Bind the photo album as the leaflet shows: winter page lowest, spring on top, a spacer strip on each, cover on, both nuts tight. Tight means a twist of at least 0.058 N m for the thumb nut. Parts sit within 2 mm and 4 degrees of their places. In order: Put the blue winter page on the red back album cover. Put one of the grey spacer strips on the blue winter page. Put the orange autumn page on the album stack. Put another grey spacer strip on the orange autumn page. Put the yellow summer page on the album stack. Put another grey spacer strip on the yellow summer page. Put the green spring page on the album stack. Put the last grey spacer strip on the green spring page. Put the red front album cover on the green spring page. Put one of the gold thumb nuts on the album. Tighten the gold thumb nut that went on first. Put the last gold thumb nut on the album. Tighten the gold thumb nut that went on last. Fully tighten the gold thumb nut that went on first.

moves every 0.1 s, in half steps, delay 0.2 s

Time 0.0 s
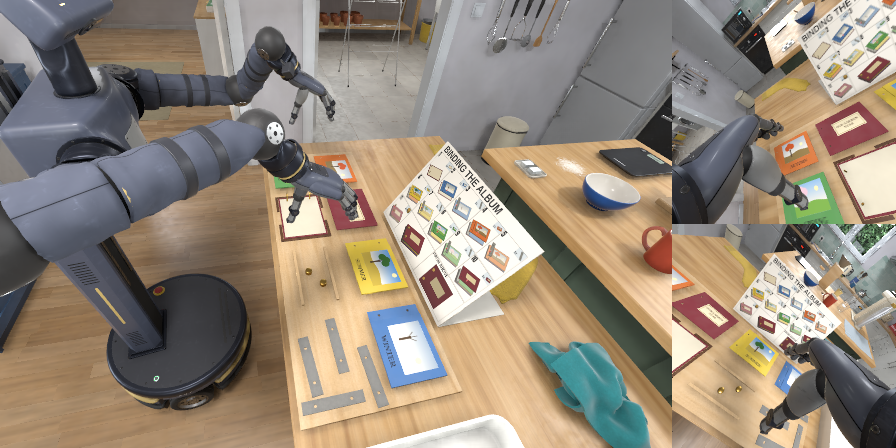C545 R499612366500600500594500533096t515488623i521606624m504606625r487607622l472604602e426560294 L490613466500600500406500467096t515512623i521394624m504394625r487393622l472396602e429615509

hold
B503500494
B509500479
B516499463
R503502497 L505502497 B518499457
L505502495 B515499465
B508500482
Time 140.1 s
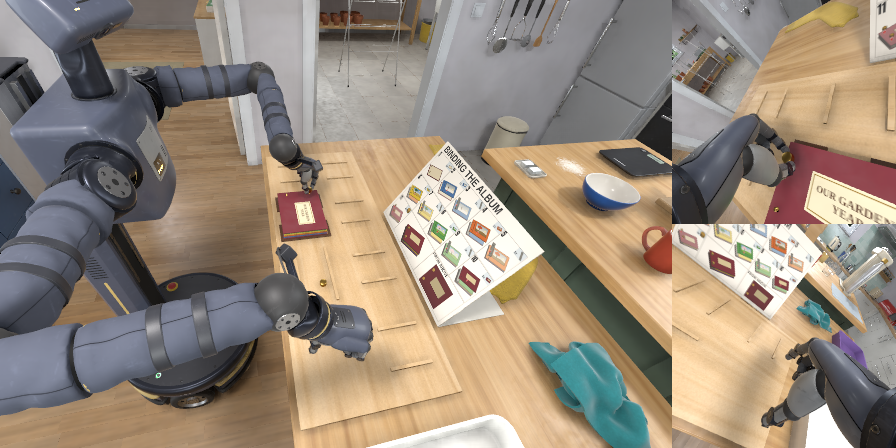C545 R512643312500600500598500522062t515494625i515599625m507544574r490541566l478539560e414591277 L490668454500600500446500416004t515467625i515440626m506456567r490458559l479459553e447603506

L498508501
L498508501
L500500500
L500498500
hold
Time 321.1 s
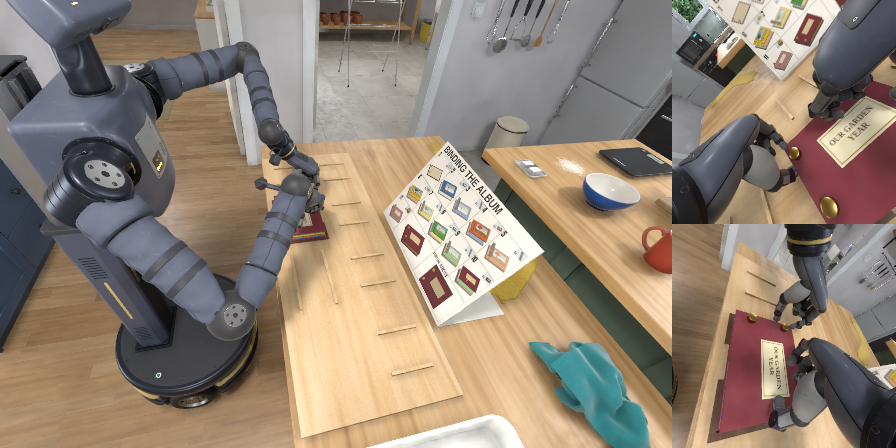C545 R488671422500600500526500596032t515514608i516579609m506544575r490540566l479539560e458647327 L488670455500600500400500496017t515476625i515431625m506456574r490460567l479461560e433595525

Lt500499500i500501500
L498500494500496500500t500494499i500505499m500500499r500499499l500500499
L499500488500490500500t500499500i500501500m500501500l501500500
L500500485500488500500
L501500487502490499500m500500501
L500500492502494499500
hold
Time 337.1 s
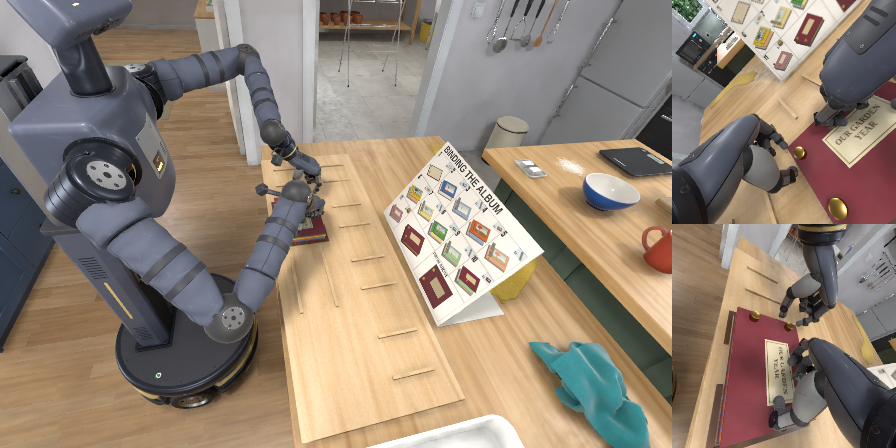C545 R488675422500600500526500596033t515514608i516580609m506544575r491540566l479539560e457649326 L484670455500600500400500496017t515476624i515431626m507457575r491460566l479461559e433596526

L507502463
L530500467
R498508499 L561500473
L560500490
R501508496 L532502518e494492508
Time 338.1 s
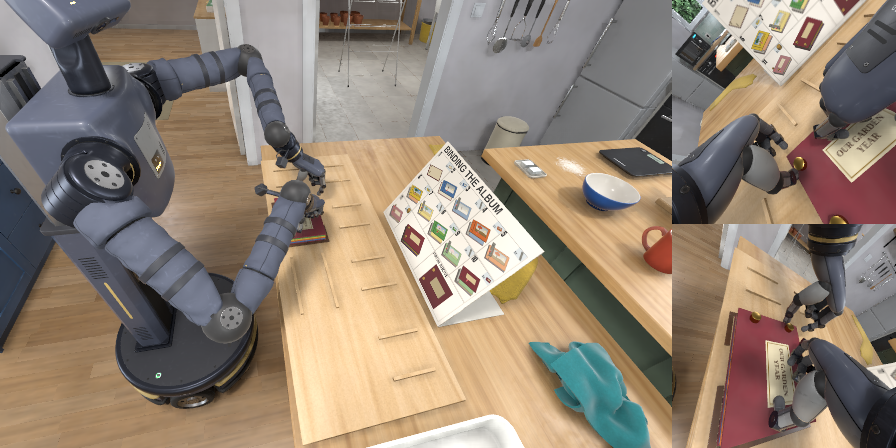C545 R488675422500600500527500596033t515514608i516580609m506544575r491540566l479539560e456649326 L492670454500600500400500496018t515477624i515431626m507457575r491460566l479461559e435596523

L483500484
L495500489
hold
hold
hold
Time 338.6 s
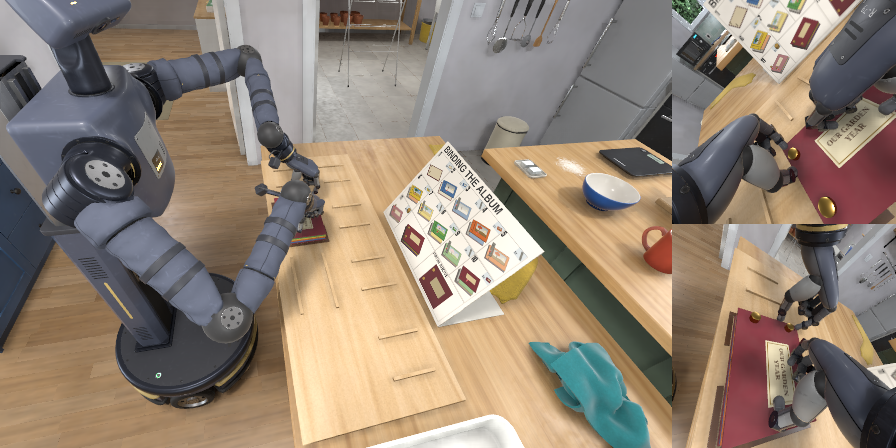C545 R488675421500600500526500596033t515514608i516580609m506544575r491540566l479539560e457649326 L488670451500600500400500496017t515476624i515431626m507457575r491460566l479461559e436597523

hold
hold
hold
hold
hold
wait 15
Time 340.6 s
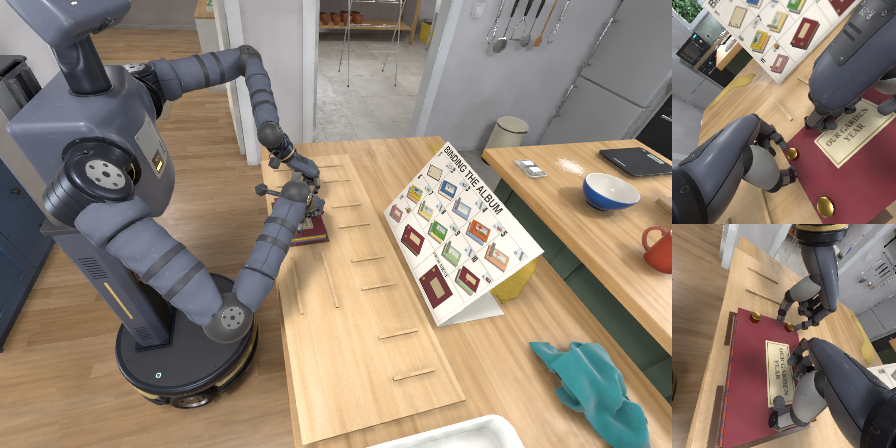C545 R488675422500600500526500596033t515514608i516580609m506544575r491540566l479539560e457649326 L488670451500600500400500496017t515476624i515431626m507457575r491460566l479461559e436597523

hold
hold
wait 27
R500492500
R499484498
R500478500
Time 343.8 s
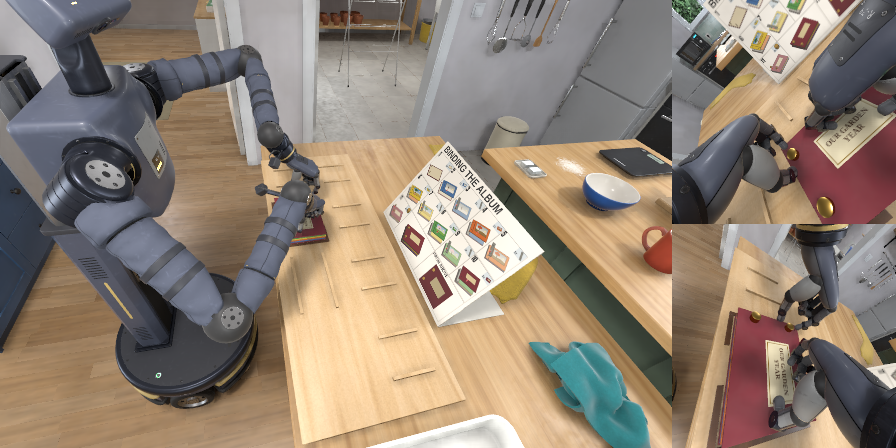C545 R488675421500600500526500596033t515514608i516580609m506544575r491540566l479539560e457649326 L488670451500600500400500496017t515476624i515431626m507457575r491460566l479461559e436597523

R498478501
R498484501
hold
hold
hold
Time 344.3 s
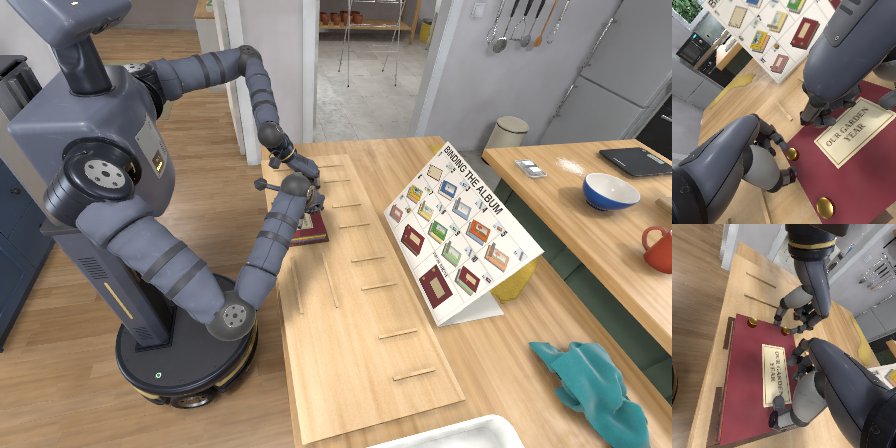C545 R488670421500600500526500596032t515514608i516579609m506544575r490540566l479539560e458647327 L488670451500600500400500496017t515476624i515431626m507457575r491460566l479461559e436597523

R499474496 L499478502
R499448490500502500500 L494452508
R501436467500518500500 L482436534500498500500
R501442442500536500500 L470434564500494500500e441458549
R498454432500552500500 L462436583500486500500
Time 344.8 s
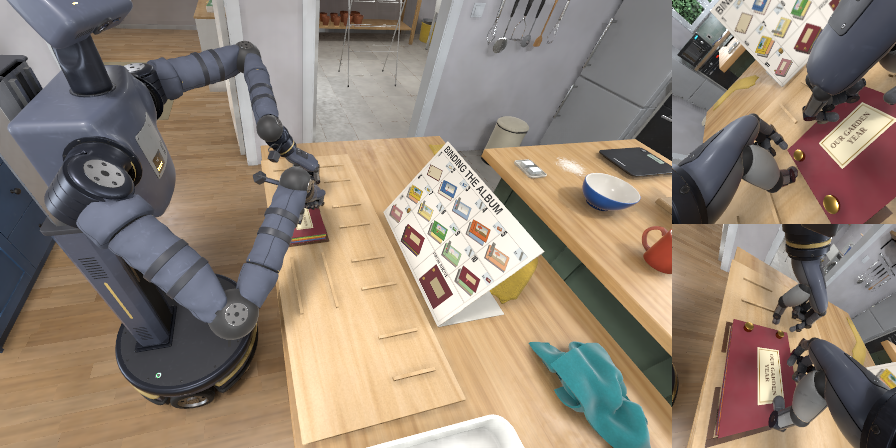C545 R488662418500600500531500595032t515514608i516579609m506544575r490540566l479539560e460644325 L486662454500600500400500495017t515476624i515431626m507457575r491460566l479461559e432593526

R497466436500564500500 L457442588500482500500
R500470440500570500500 L460454583501484502500
R501472442498570501500 L463462572501486502500
R500472440498570501500 L469470556501488502500
R500470440500568500500 L476476542500492500500e450492522
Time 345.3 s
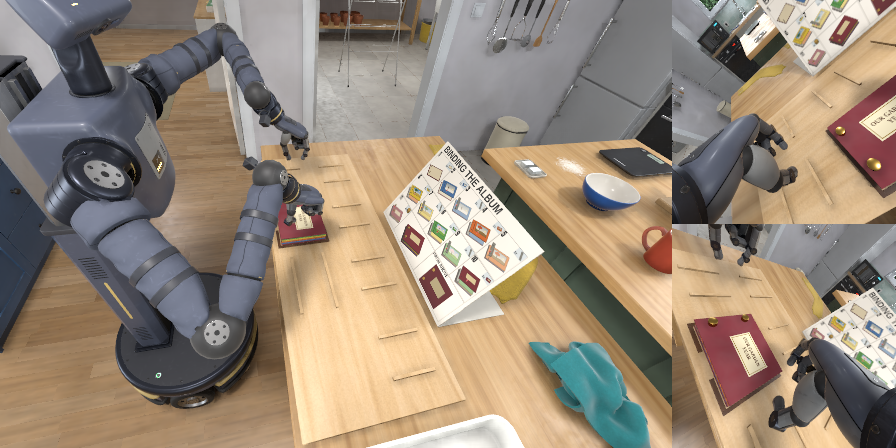C545 R488652401500600500578500563032t515514608i516579609m506544575r490540566l479539560e456640315 L476648475500600500402500482017t515476624i515431626m507457575r491460566l479461559e411587541

R501472442500558500500e503480489 L485488523
R501476450498544501500e506468482 L496496507
R502486470498526501500e507470486
hold
hold
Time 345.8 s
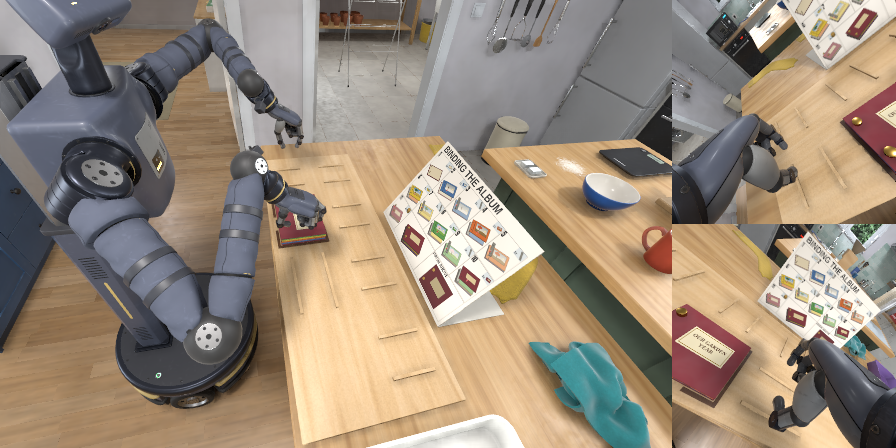C545 R488645388501600501598499522032t515514608i516579609m506544575r490540566l479539560e456634311 L473645481500600499402500479017t515476624i515431626m507457575r491460566l479461559e404586544

R498500501
hold
hold
hold
hold
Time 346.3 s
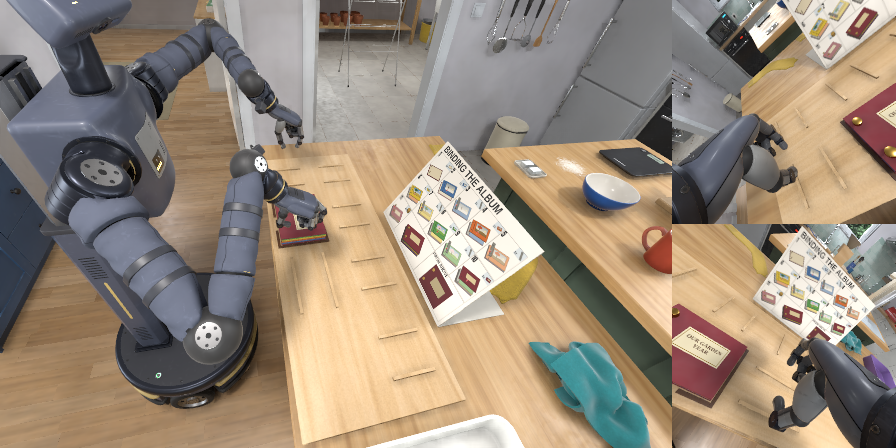C545 R488645388500600500598499521032t515514608i516579609m506544575r490540566l479539560e457634311 L473645481500600500402500479017t515476624i515431626m507457575r491460566l479461559e404586544

hold
hold
hold
hold
hold
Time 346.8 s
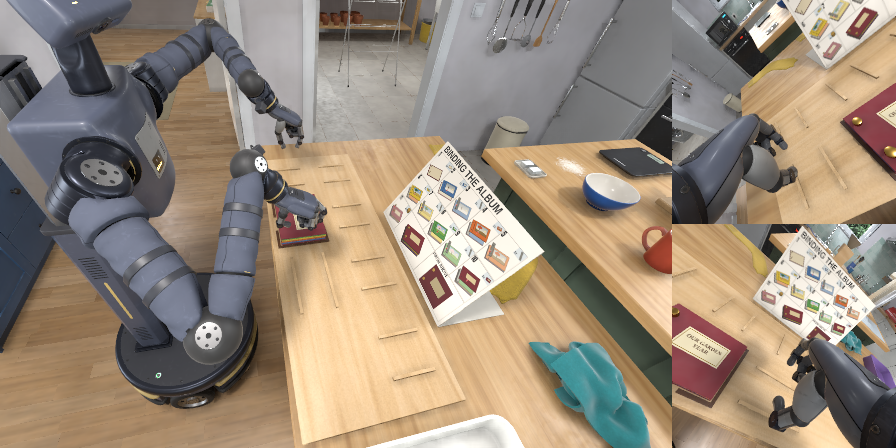C545 R488645388500600500598500521032t515514608i516579609m506544575r490540566l479539560e457634311 L473645481500600500402500479017t515476624i515431626m507457575r491460566l479461559e404586544

done
